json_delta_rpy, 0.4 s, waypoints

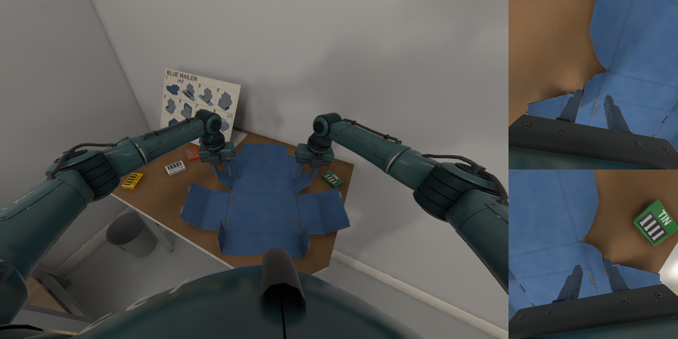R 590 -125 74, 0 11 -99, 6 -99 -11, 41. L 572 169 74, 1 -10 -100, 8 -99 10, 41. Base. Camera 108 8 575, 70 7 -71, 10 -99 0

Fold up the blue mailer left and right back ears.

{"right": {"position": {"x": -2.3, "y": 39.8, "z": 15.3}, "rotation": {"roll": 7.7, "pitch": 0.6, "yaw": 0.4}, "grip": 0.37}, "left": {"position": {"x": 3.4, "y": -40.3, "z": 14.4}, "rotation": {"roll": -7.3, "pitch": -0.5, "yaw": -0.3}}, "base": {"forward": 0.0, "left": -0.1, "turn_left": 0.0}}
